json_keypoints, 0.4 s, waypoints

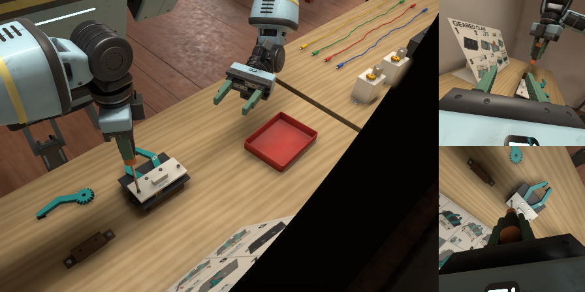R 386 12 205, 0 0 -100, -90 43 0, 29. L 395 261 198, 42 -91 0, -91 -42 -1, 60. Base. Camera 838 -115 688, -53 42 -74, 60 80 2
{"right": {"points": [385.4, 12.4, 325.3, 407.9, 1.6, 205.4, 364.0, 22.8, 205.2]}, "left": {"points": [345.0, 369.4, 197.9, 359.0, 243.7, 197.3, 431.9, 277.4, 197.8]}, "base": [0.0, 0.0, 0.000]}

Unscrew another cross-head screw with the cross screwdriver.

{"right": {"points": [386.5, 12.3, 322.3, 396.4, 10.5, 202.3, 376.6, 13.7, 202.3]}, "left": {"points": [345.1, 369.9, 197.6, 359.2, 244.1, 197.0, 432.0, 277.9, 197.4]}}
